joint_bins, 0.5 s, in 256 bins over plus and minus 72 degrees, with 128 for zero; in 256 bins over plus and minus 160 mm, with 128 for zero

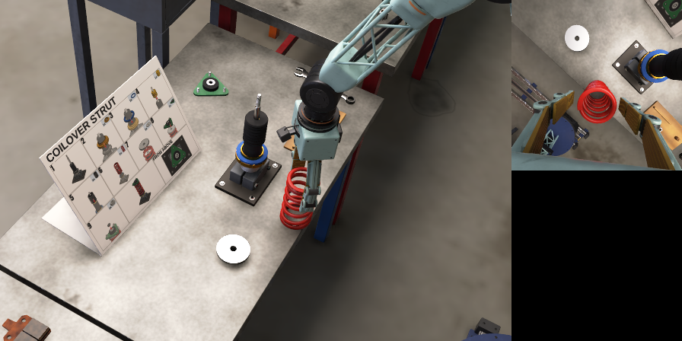R joints -6 44 110 0 26 -31, 753 73 138, 0 0 -100, 60 -80 0, 114. Torso joints 155. Camera 431 1146 1520, 25 -59 -77, -87 -48 9

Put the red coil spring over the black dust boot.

128 129 128 128 128 128 108 128
